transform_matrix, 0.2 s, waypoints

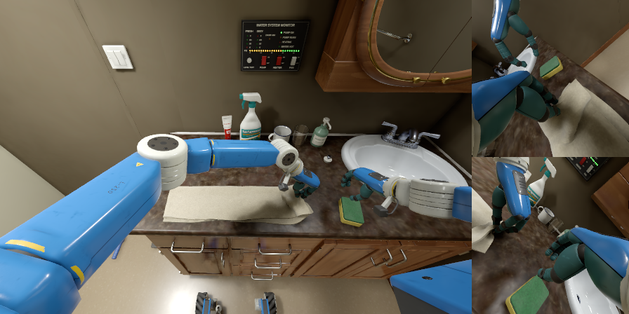R 468 -380 947, 17 3 -98, 97 16 17, 32, tips 15 23 125, 21 71 125, 4 70 126. L 488 -241 888, 0 0 -100, 2 100 0, 0, tips 15 -34 124, 22 -48 125, 3 -47 124. Base. Head 0 46. Camera 134 -4 1452, 70 0 -72, 0 -100 0
right matrix: -0.165 0.971 0.171 0.468 0.986 0.162 0.029 -0.380 0.000 0.173 -0.985 0.947; gripper: 0.032; thumb: 0.015 0.023 0.125; index: 0.021 0.071 0.125; middle: 0.004 0.070 0.126
left matrix: -1.000 0.019 -0.004 0.488 0.019 1.000 0.001 -0.241 0.004 0.001 -1.000 0.888; gripper: 0.000; thumb: 0.015 -0.034 0.124; index: 0.022 -0.048 0.125; middle: 0.003 -0.047 0.124
base: 0.000 0.000 0.000
head: 0.000 0.798

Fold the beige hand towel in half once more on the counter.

left matrix: -1.000 0.019 -0.004 0.488 0.019 1.000 0.001 -0.241 0.004 0.000 -1.000 0.888; thumb: 0.020 -0.070 0.108; index: 0.018 -0.027 0.114; middle: 0.005 -0.039 0.120
